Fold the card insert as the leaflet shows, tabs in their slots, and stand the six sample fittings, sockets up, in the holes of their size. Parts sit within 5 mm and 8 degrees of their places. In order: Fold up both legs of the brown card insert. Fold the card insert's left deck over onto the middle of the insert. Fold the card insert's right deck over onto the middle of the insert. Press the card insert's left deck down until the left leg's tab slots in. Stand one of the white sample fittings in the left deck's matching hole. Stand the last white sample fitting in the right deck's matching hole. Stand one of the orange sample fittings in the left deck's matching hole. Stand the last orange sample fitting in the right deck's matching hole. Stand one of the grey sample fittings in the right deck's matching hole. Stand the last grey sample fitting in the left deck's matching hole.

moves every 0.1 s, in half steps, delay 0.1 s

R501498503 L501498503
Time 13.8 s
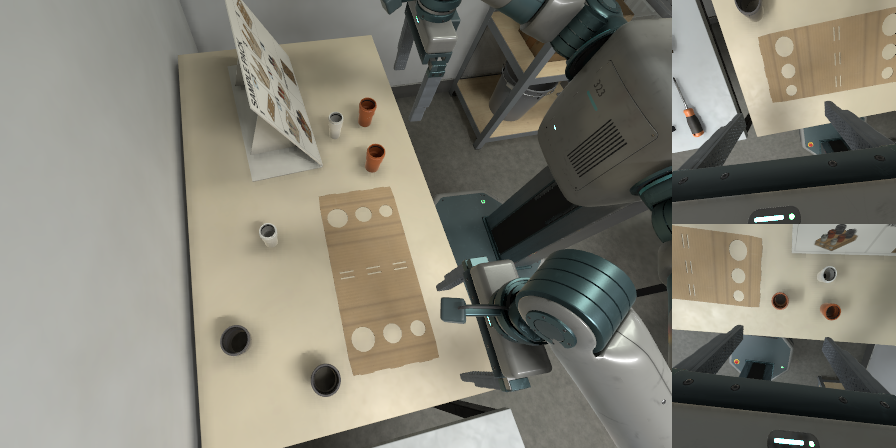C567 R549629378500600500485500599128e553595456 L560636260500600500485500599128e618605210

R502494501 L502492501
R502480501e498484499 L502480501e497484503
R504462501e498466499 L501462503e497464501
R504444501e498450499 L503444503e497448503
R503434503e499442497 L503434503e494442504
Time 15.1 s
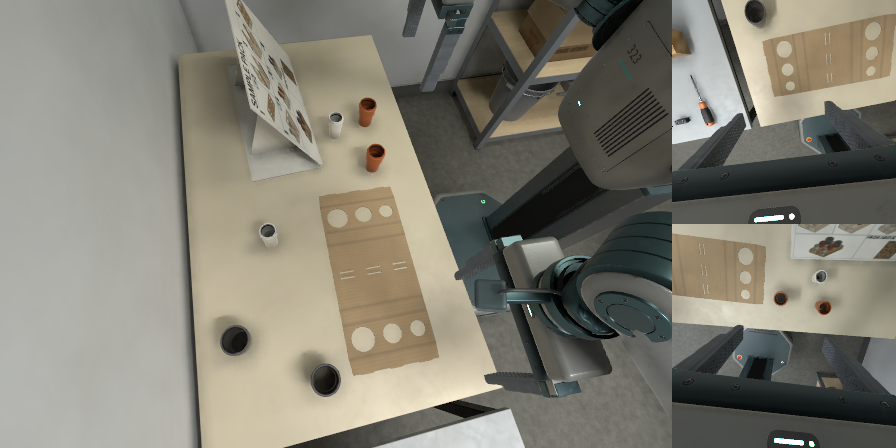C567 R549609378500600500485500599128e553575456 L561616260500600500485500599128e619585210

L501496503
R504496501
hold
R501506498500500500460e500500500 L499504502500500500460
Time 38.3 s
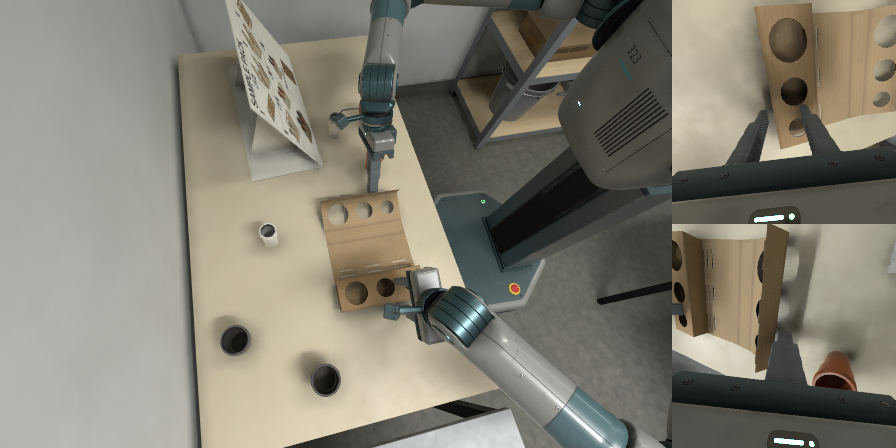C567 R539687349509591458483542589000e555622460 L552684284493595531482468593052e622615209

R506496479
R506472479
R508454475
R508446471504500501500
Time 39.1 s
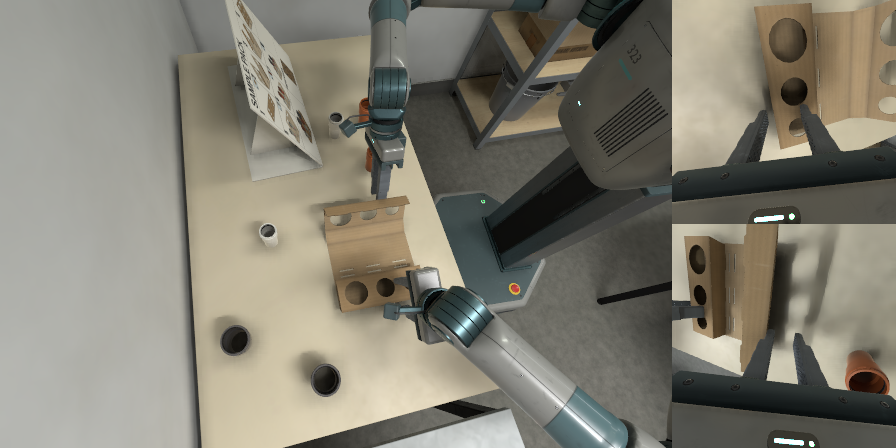C567 R541677340507593463482537591044e551616451 L552684284493595531482468593052e622615209

R511496431
R512510432
R511522435
R510530444502500501500
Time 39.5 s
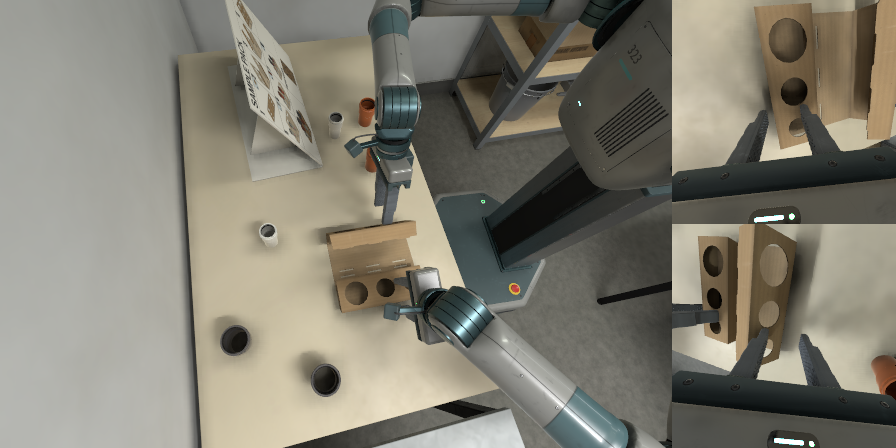C567 R543677328506594466481534592050e547615435 L552684284493595531482468593052e622615209

R509532452504500501500
R509530463504502501500
R507524473504502501500
R507516483
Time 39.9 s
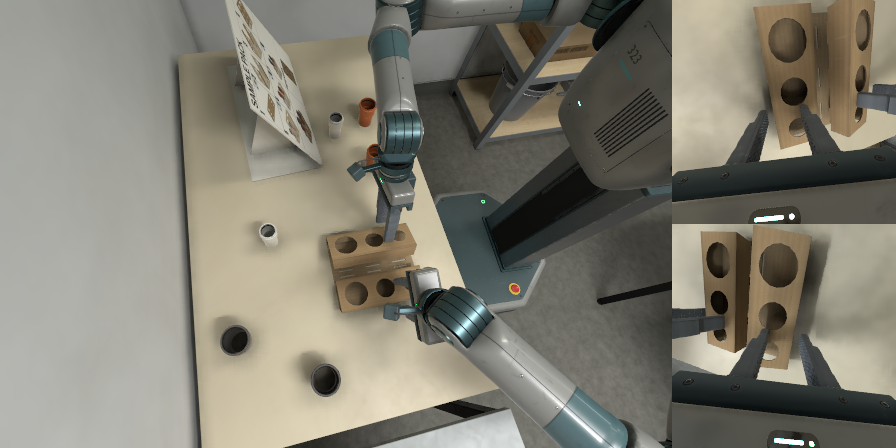C567 R544682321506595468481532593050e547617428 L552684284493595531481468593052e622615209

hold
R503502499
hold
hold
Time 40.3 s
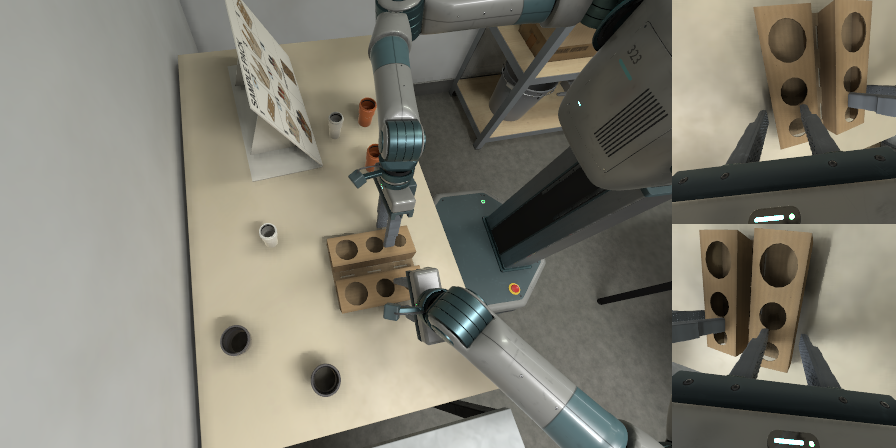C567 R544683319506595469482532593050e547618425 L552684284493595531481468593052e622615209

R502500501
R502502501
R503504499
hold
hold
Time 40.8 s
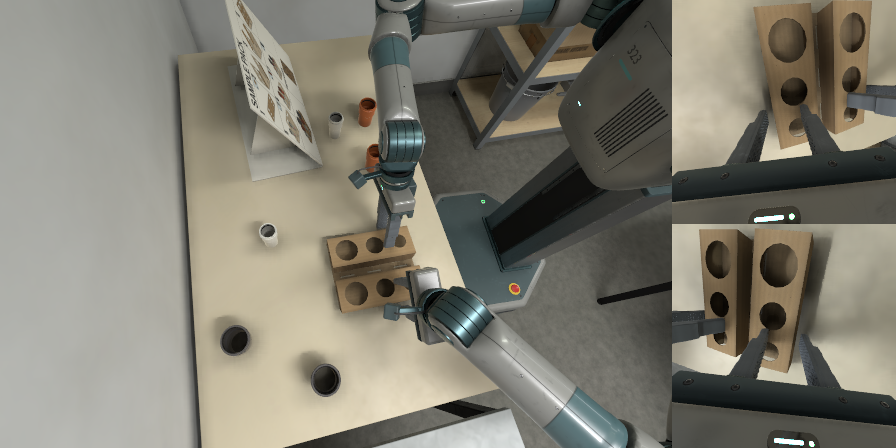C567 R544684319506595469482532593050e547618425 L552684284493595531482468593052e622615209

hold
R504502501
hold
R503504503
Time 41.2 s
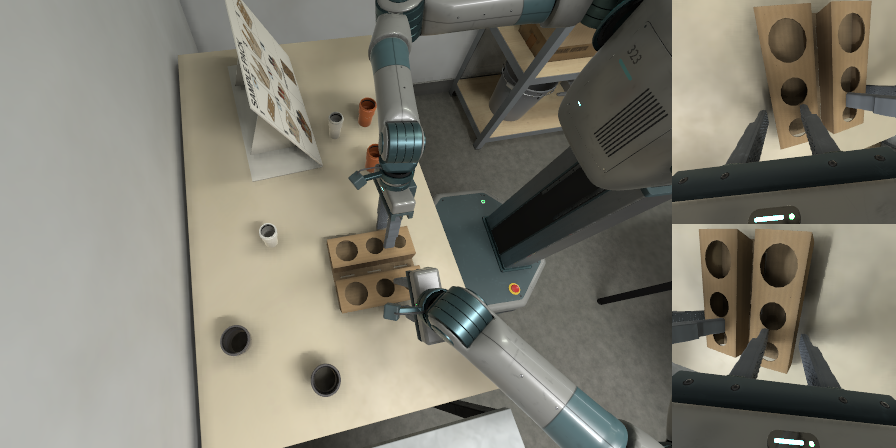C567 R544684319506595469482532593050e547618425 L552684284493595531482468593052e622615209

R501504503
R501506503
R501508503
hold
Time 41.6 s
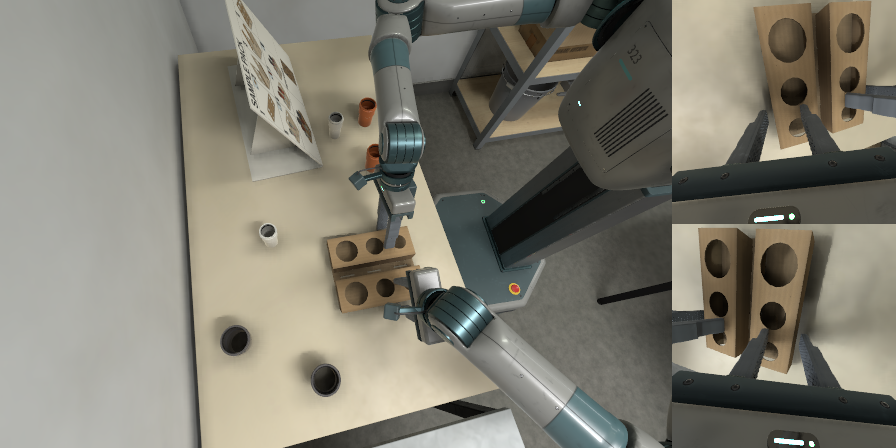C567 R545684319506595468482532593050e547619425 L552684284493595531482468593052e622615209

hold
L502498505
L501494509
L500494517
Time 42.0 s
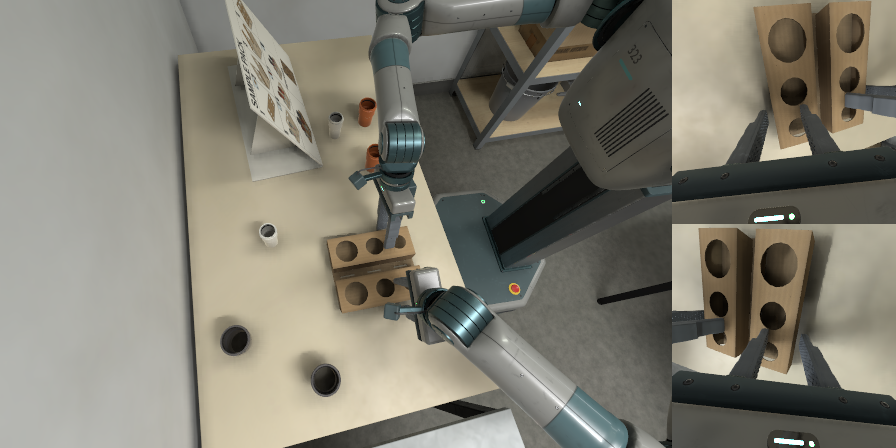C567 R545685319506595468482533593050e547619425 L552684284493595531481468593052e622615209

L497494525
L495494528
L495496528
L497496523
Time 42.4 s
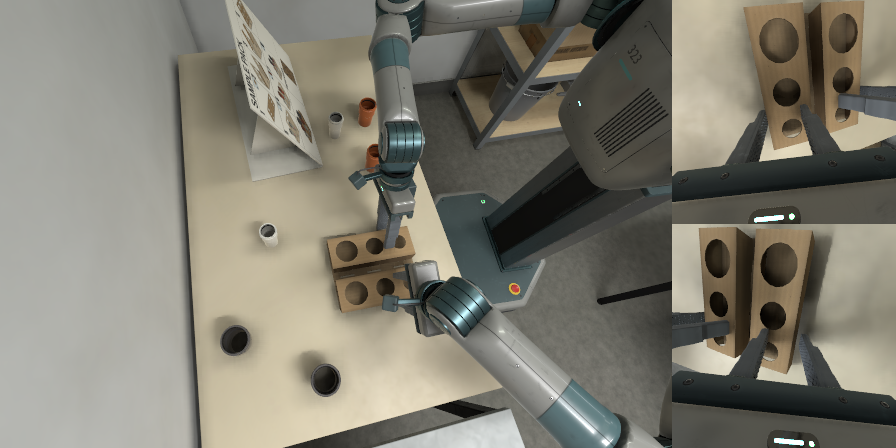C567 R545685319506595468482533593050e547619425 L551684288493595530481469593053e619615211

L498498516
hold
hold
hold
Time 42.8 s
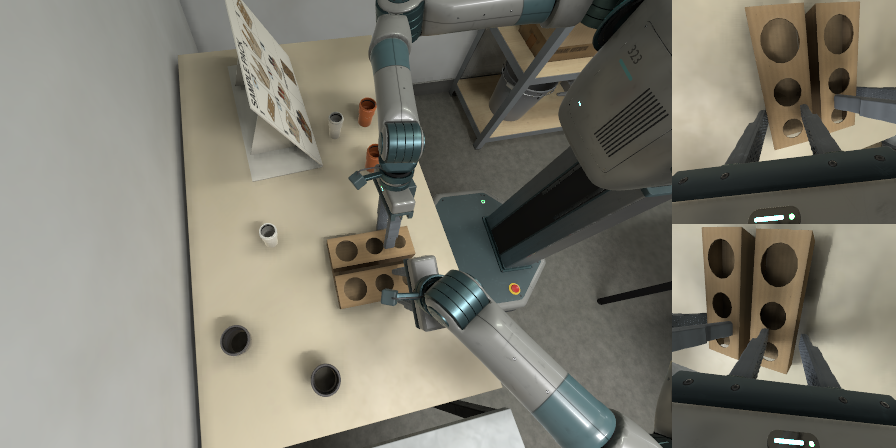C567 R545685319506595468482532593050e547619425 L551683289494595529481470594053e618615212

L501500509
L500500511
L500502511
L500502511
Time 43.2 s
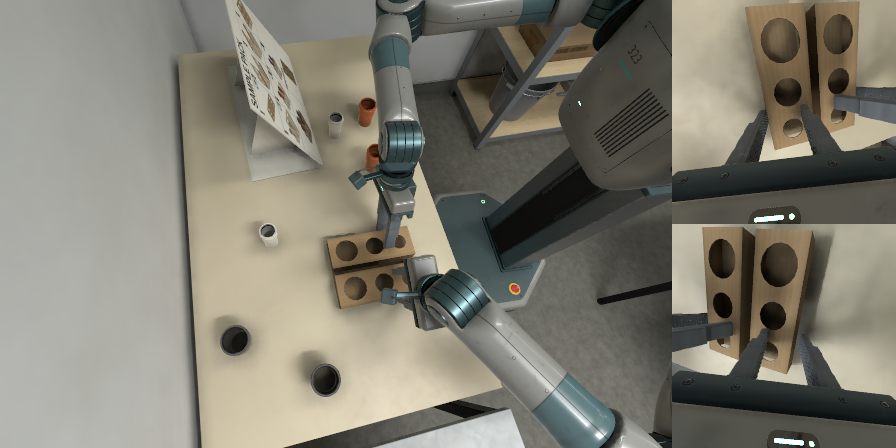C567 R545685319506595468482532593050e547619425 L551683289494595529481470594053e618615212

L498502510
hold
hold
hold
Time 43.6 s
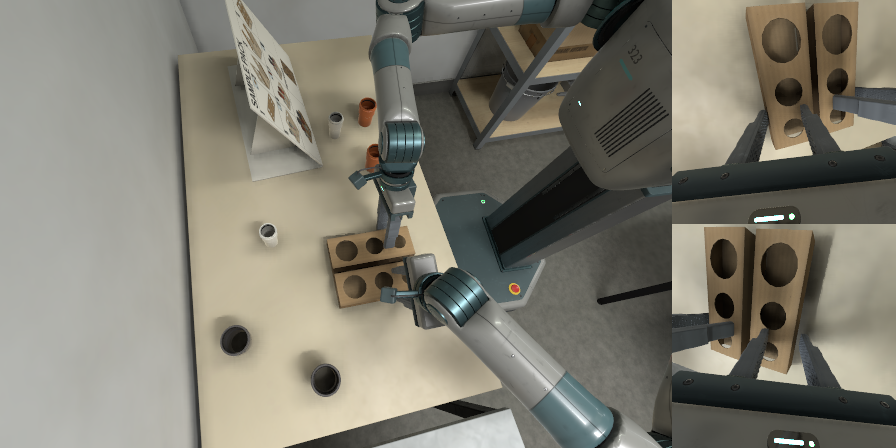C567 R545685319506595468482532593050e547619425 L551683290494595529481470594053e617615212

L500504504
L501504503
L501506503
L501508503
L499510502502500501497
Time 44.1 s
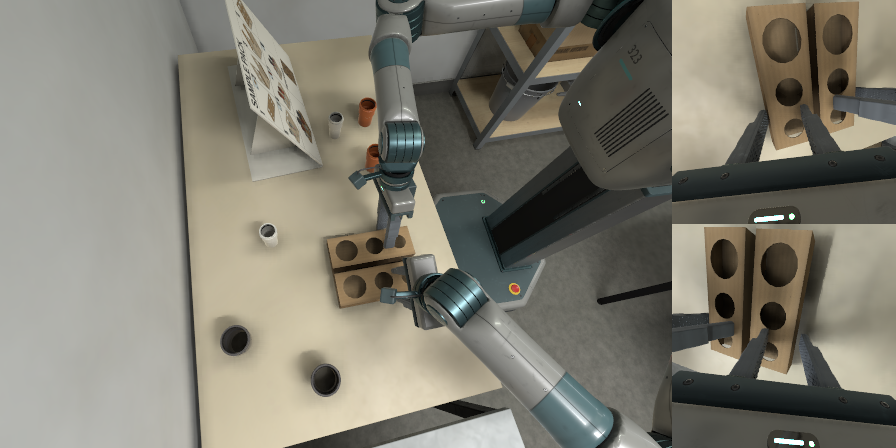C567 R545685319506595468482533593050e547619425 L551684290494595530482470593053e617616212

L500512500502500501508
hold
hold
hold
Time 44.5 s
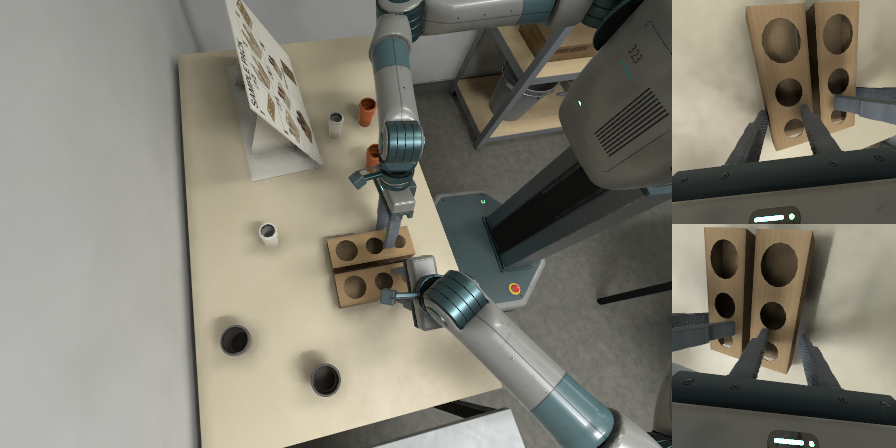C567 R545685319506595468482533593050e547619425 L551684290493595531482469593053e618616212

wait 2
L503510499
L503510497498500499500
L502510494
L502510494
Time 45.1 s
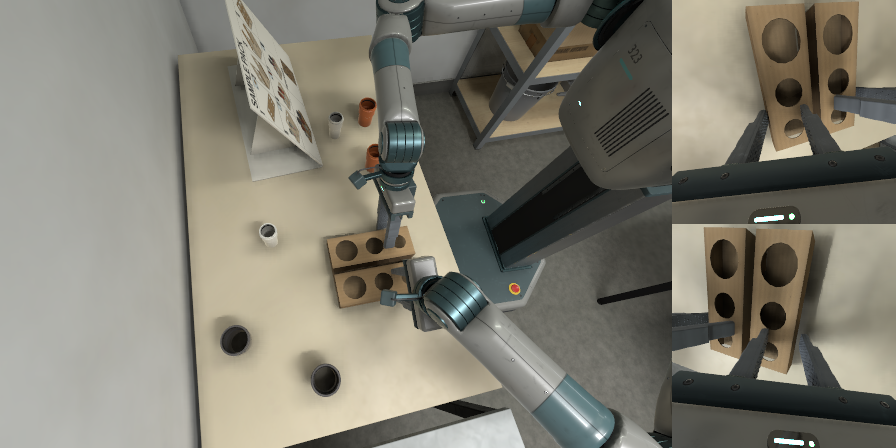C567 R545685319506595468482533593050e547619425 L551684289493595531482468593053e618616212

hold
hold
L503510497498500499490
hold
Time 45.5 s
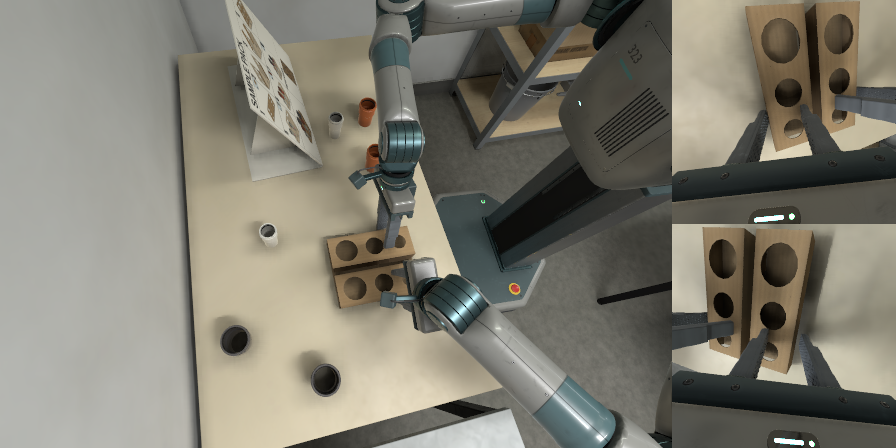C567 R545685319506595468482533593050e547619425 L551684289493595532482468593052e619616211

hold
L502508505496498499503
R501498503500500500500 L501498503500500500500
hold
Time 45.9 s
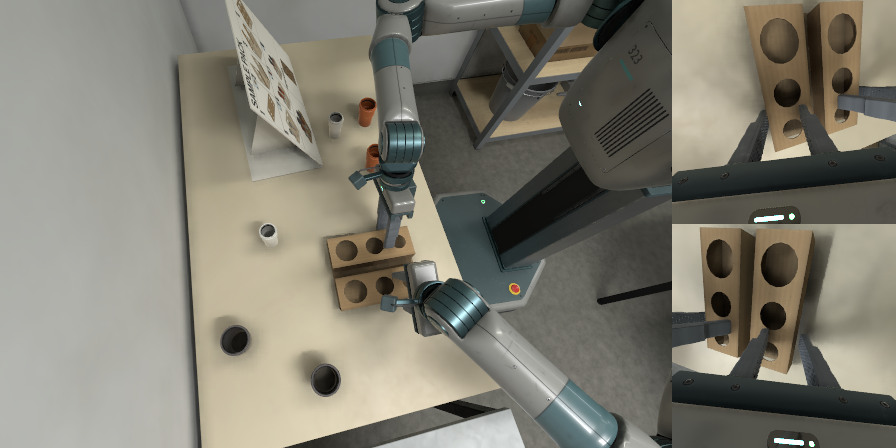C567 R545685319506595468482532593050e547619425 L551685288494595532482468593051e619616211

hold
hold
hold
R501502503 L502500501498500499505
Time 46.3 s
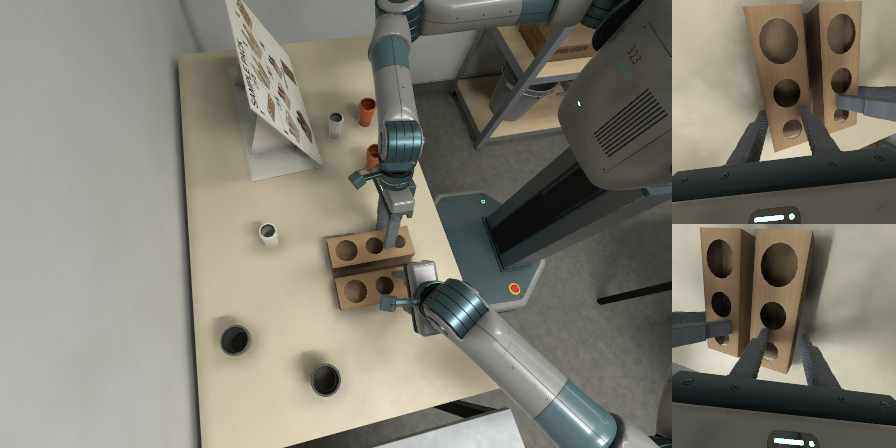C567 R544684319506595468482532593050e547619425 L551685288494594532482467593052e620616211

R501504503 L502502501
L501502503
L500500506
L500500511
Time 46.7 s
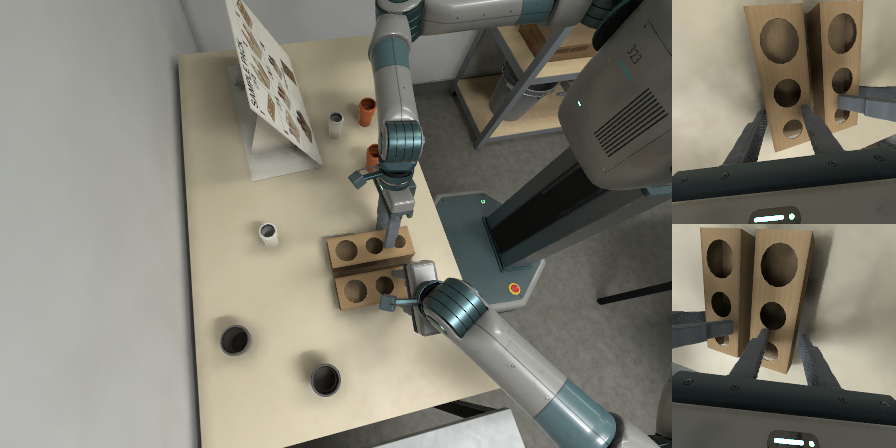C567 R544684319506595468482533593050e547619425 L551685288494595532482468593057e619616211

L498500514
L498500514
L499500513
hold
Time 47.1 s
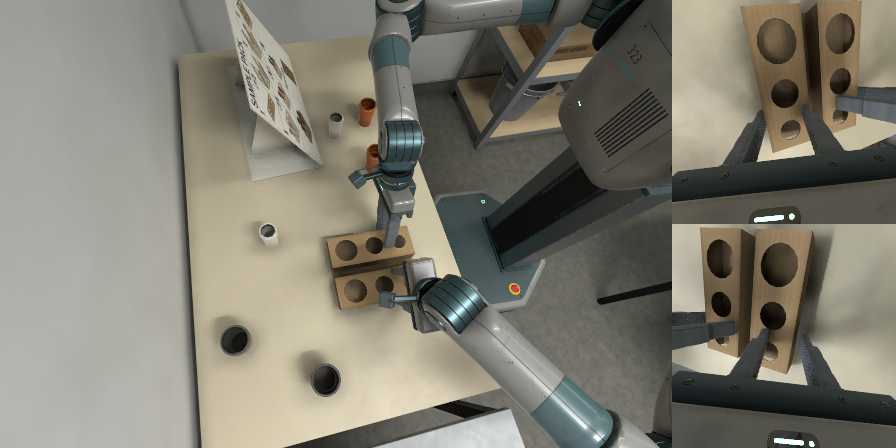C567 R544685319506595468482533593050e547619425 L551685289494595531482468593057e618616212

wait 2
L501502509
L501504509
L501506509502500501500
L501506509502500501504
L500506511
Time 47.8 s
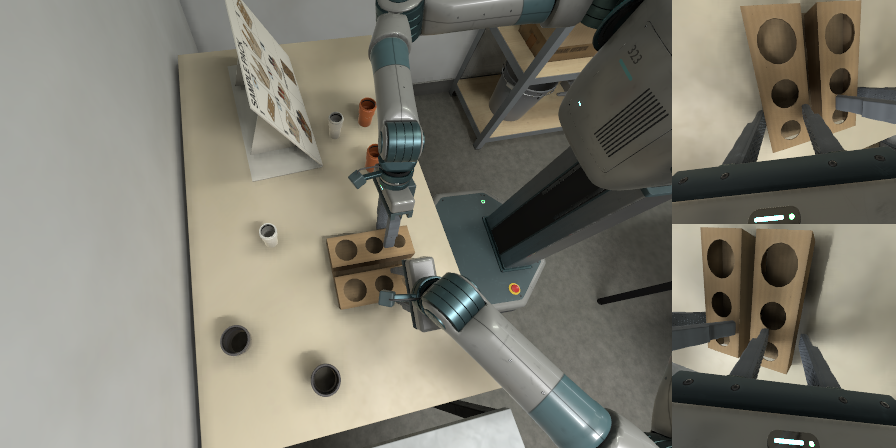C567 R544684319506595468482532593050e547619425 L551685289494595531482468593058e618617212

hold
L500506511
hold
L500506511
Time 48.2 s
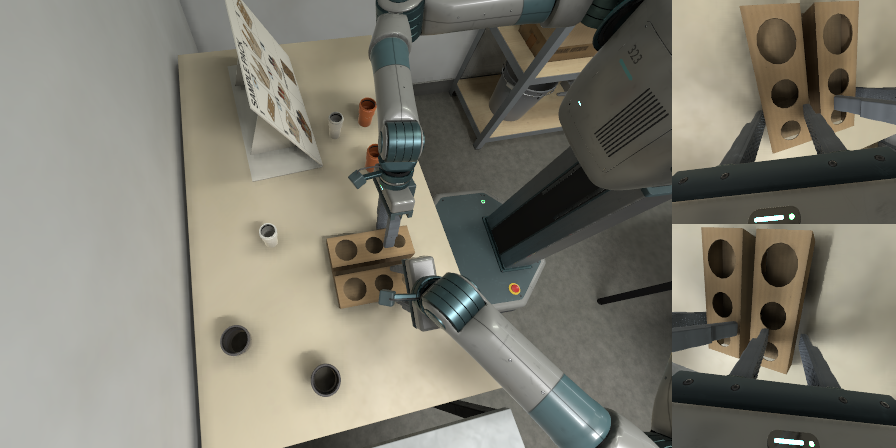C567 R544684319506595468482533593050e547619425 L551685290493594532482467593062e618617212

hold
hold
hold
L501504507
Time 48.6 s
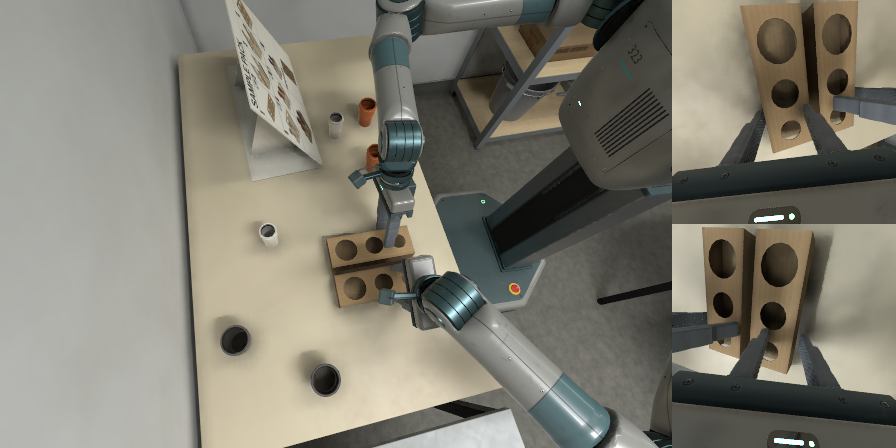C567 R544685319506595468482533593050e547619425 L551685290494595532482467593062e618617212

L501500507
L502498505
L502494505
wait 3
L502494505
L501492503
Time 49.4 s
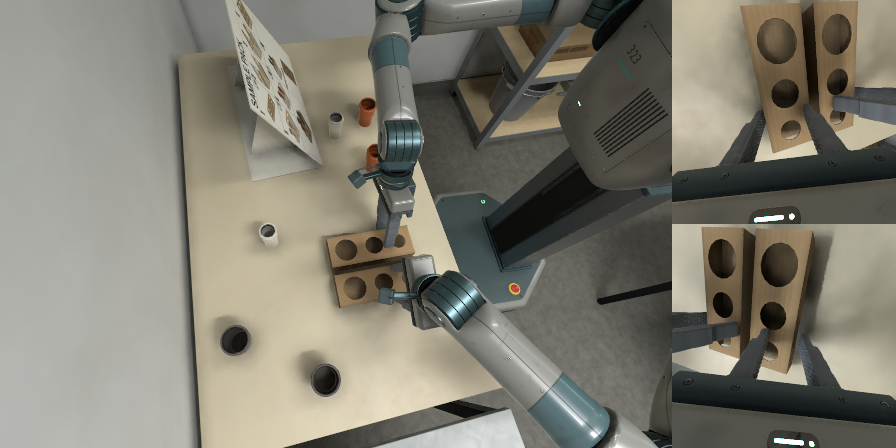C567 R544684319506595468482533593050e547619426 L551684291494595532482468593062e617617212

L501490503
L501488503
L501490503
hold
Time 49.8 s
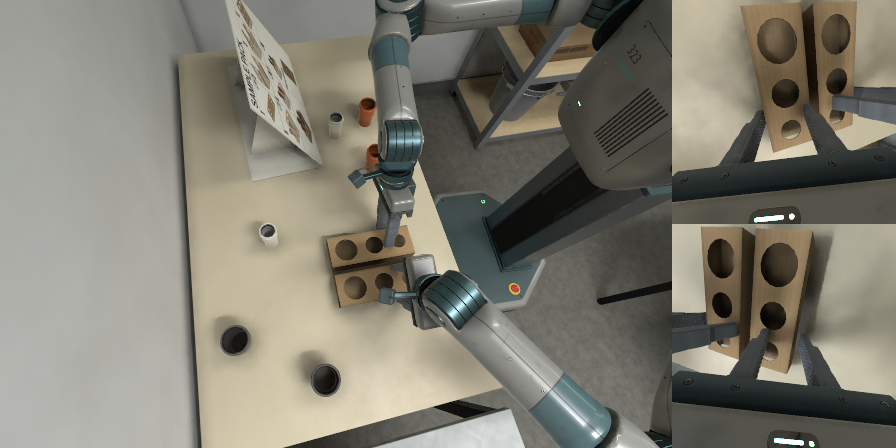C567 R544684319506595468482533593050e547619426 L551684290494595532482468593062e618616212

hold
L501496503500500500503
L501496496
L502496490
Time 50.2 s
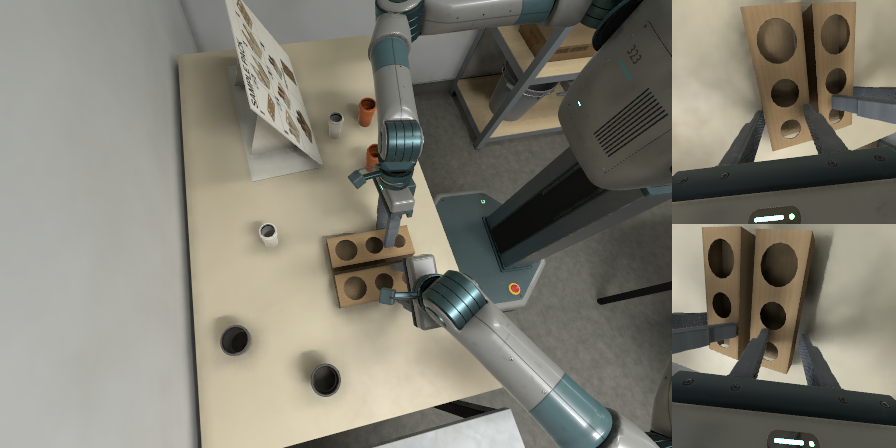C567 R544684319506595468482533593050e547619425 L551683290494595532482468593065e618616212

L505496483
L506498481
L505500483
L503500486
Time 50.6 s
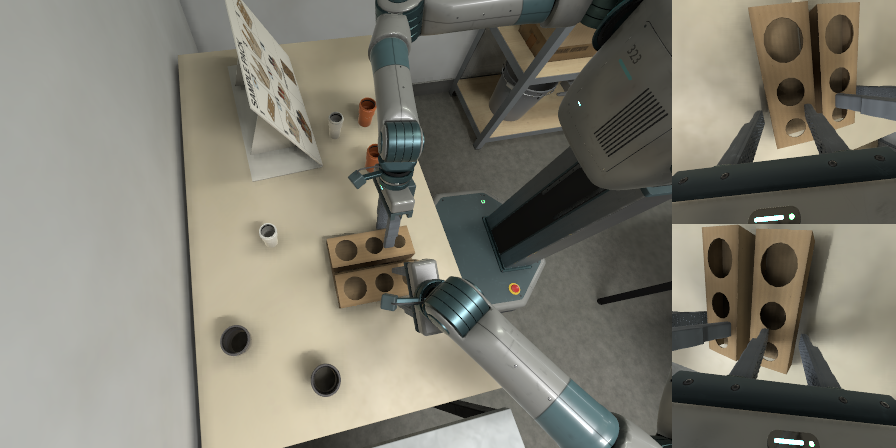C567 R544685319506595468482533593050e547619425 L551683287494595532482468593065e620616211

L503500493
hold
hold
L502498501499500502485
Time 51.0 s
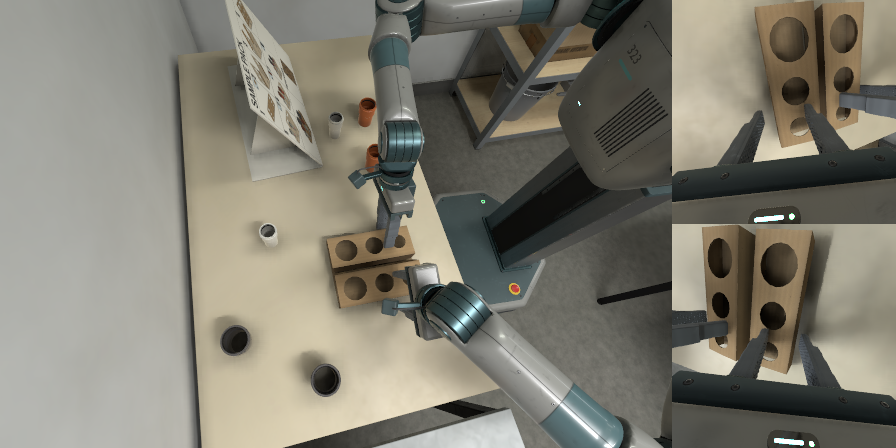C567 R544685319506594468482533593050e547619425 L552683286494595532482467593065e621616210

hold
hold
L502500501500500500500
L502500501500500500486
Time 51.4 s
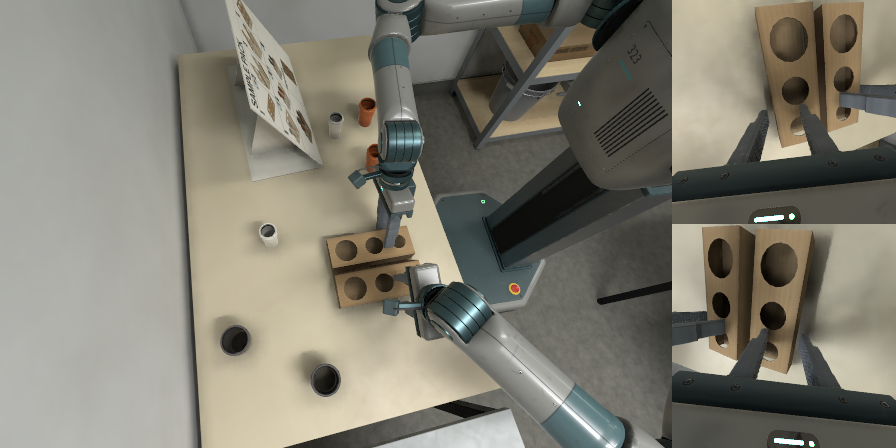C567 R544685319506594468482533593050e547619425 L552683286493595532482467593050e621616210

hold
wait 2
L501498496
L504498491
L503500486
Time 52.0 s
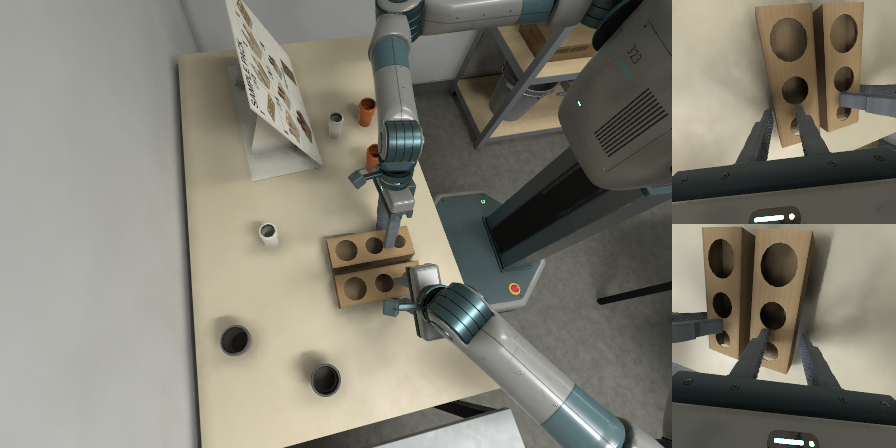C567 R544685319506594468482533593050e547619425 L552683286493595532482467593037e621616210

L503500486
hold
hold
L503500499
